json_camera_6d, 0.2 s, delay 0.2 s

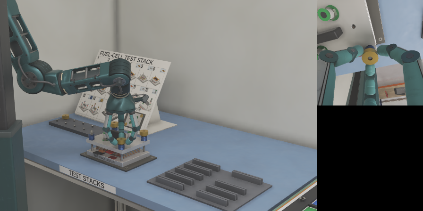R -117 106 1634, 0 96 27, 7 27 -96, 30, tips 0 -23 153, 20 12 153, -20 12 153. Base. Camera 641, 0 -96 -27
{"arm": {"position": [-0.117, 0.106, 1.634], "rotation": [0.997, -0.024, 0.068, 0.072, 0.271, -0.960], "gripper": 0.030, "thumb": [0.000, -0.023, 0.153], "index": [0.020, 0.012, 0.153], "middle": [-0.020, 0.012, 0.153]}, "base": [0.000, 0.000, 0.000]}

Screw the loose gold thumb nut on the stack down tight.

{"arm": {"position": [-0.118, 0.107, 1.633], "rotation": [0.971, 0.067, -0.231, -0.241, 0.265, -0.934], "gripper": 0.025, "thumb": [0.000, -0.021, 0.153], "index": [0.018, 0.010, 0.152], "middle": [-0.018, 0.011, 0.152]}, "base": [0.000, 0.000, 0.000]}
